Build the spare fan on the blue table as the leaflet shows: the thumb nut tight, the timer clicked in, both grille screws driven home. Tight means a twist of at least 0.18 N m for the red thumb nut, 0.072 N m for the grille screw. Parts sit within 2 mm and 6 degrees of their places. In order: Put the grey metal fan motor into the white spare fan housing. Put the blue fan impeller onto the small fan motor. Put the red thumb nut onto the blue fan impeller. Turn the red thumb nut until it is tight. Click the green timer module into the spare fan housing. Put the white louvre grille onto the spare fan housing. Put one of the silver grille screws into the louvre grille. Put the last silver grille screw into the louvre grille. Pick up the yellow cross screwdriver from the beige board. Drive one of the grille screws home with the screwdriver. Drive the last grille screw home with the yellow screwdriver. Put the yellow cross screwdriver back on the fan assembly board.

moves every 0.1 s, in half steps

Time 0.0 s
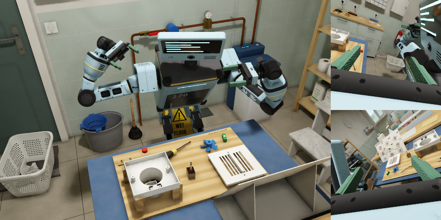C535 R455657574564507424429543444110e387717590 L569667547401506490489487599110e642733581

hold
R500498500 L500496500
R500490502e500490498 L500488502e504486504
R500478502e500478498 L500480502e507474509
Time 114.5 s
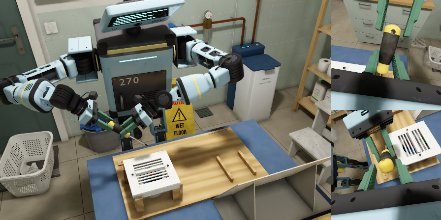C535 R446677477569571513519499402044e339651504 L451687476419548466469513594030e567642518

R531534504e517504483
R522524504
R514512502
R506508501
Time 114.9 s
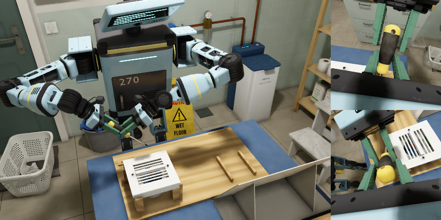C535 R451683478569571513519499402044e342652502 L451687476419548467469513594030e567642518

hold
hold
R500498500500500500460
R500498500500500500460
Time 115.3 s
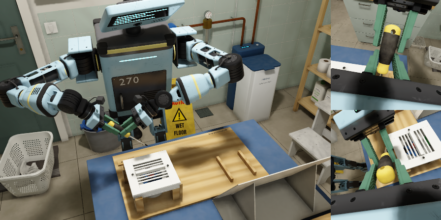C535 R451683478569571513519499402034e342653502 L451687476419548467469513594030e567642518

R500500500500500500460
hold
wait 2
L500500500500500500520
hold
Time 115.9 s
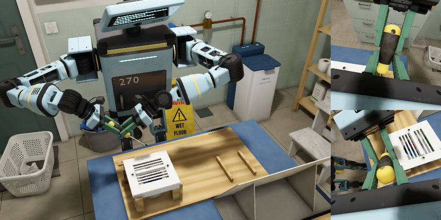C535 R451683478569571513519499402032e342653502 L451687476419548467469513594036e566642518

hold
hold
L507496503
L520488509
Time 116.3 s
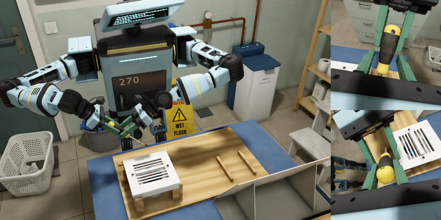C535 R451683478569571513519499402032e342653502 L451687476419548467469513594050e567641519

L540484510500500500504
L558488507503502499500
L562498500504502500512
L552508487
